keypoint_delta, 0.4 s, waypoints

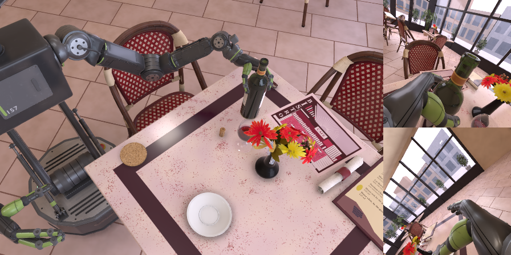R -300 699 222, 90 10 41, 42 -2 -91, 96, tips 15 -12 123, 21 106 124, 4 106 125, -13 107 122, -28 104 102. L 263 880 735, 20 53 -82, -97 1 -23, 66, tips 15 -1 124, 21 -80 126, 4 -85 125, -13 -86 122, -28 -79 109. Camera 1050, 2 84 54, 100 -2 0

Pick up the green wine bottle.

R500500500499500500499500500 L499500500521500504480500495t503452491i499523495m500514497r500507500l501502500
